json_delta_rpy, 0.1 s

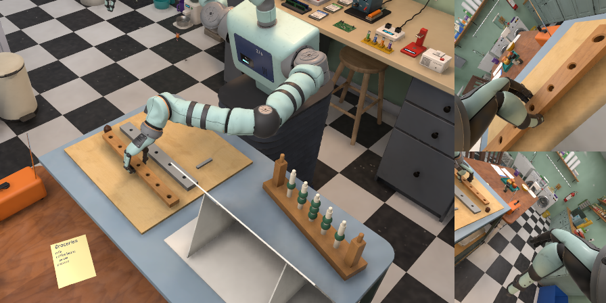R 411 -376 292, 0 0 -100, 100 0 0, 81, tips 13 -10 103, 18 89 104, 3 90 105. L 681 78 34, -1 0 -100, -100 -1 1, 29, tips 12 -18 104, 17 -60 105, 4 -60 105. Base. Camera 1132 942 993, -50 -53 -69, -75 66 4

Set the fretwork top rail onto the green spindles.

{"left": {"position": {"x": -0.5, "y": 0.0, "z": 9.9}, "grip": 0.17}}
